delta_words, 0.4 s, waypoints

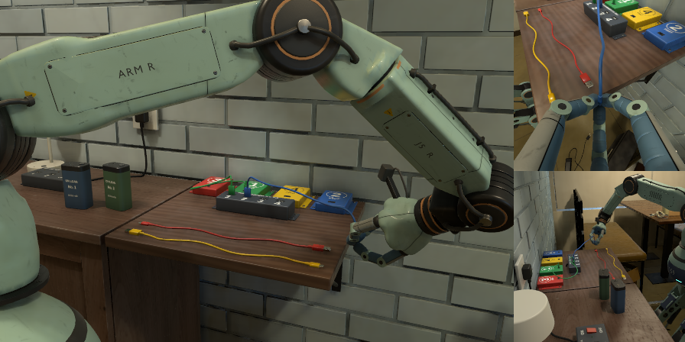R 183 326 735, -54 55 64, 84 42 35, 2, tips 0 -7 146, 7 5 146, -9 6 142. Base. Camera 1159, 0 26 97, 100 -1 0

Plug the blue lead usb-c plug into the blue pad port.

R right 7 down 3 near 16 tipaway 9 cw 1 tipleft 8 close 2t501509495i493490494m497502501
